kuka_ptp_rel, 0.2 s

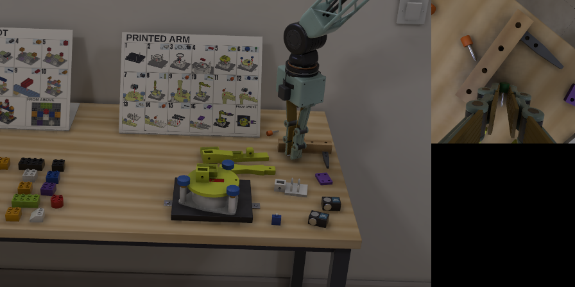R joints 48 45 94 0 41 -77, 593 -616 830, 0 0 -100, -49 87 0, 14. Torso joints 42. Base. Camera 836 1162 1813, -1 -88 -48, -100 -1 4

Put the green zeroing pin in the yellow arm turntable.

PTP_REL {A1 -0.36, A2 -1.19, A3 0.47, A4 -0.02, A5 0.75, A6 0.38}
GRIP(0.1)
